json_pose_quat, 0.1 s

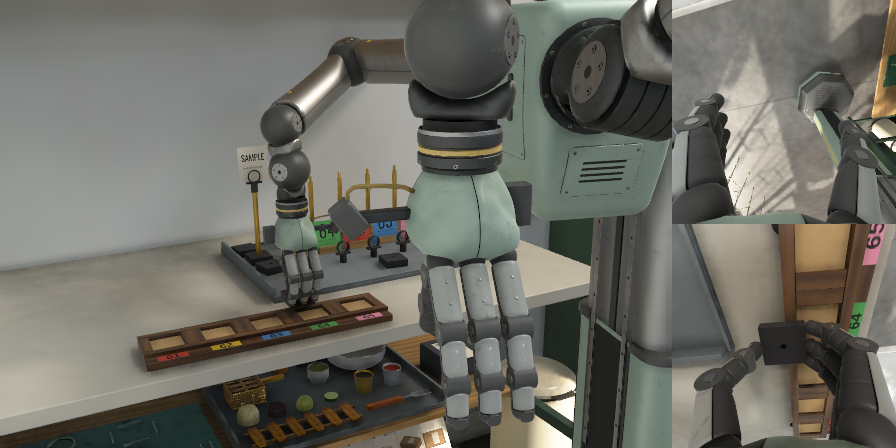R 396 -319 55, -1 2 -100, -27 96 2, 47, tips 0 -33 145, 23 32 147, 0 32 147, -23 32 147. L 332 450 284, 0 0 -100, 0 -100 0, 126, tips 0 76 145, 23 -74 147, 0 -74 147, -23 -74 147. Base. Camera 489 926 527, -13 -95 -27, -99 14 -3
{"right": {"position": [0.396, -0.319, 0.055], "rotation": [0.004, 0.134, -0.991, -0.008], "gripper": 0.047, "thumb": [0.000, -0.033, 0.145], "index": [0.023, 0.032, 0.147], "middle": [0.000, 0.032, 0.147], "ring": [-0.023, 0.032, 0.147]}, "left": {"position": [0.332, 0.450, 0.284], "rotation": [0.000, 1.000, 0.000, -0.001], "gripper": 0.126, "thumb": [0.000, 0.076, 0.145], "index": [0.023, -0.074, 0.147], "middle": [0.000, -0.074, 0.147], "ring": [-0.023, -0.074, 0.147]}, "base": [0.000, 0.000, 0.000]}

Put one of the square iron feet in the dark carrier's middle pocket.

{"right": {"position": [0.416, -0.299, 0.055], "rotation": [0.004, 0.134, -0.991, -0.009], "gripper": 0.032, "thumb": [0.000, -0.019, 0.142], "index": [0.023, 0.024, 0.146], "middle": [0.000, 0.023, 0.146], "ring": [-0.023, 0.024, 0.146]}, "left": {"position": [0.333, 0.450, 0.284]}}
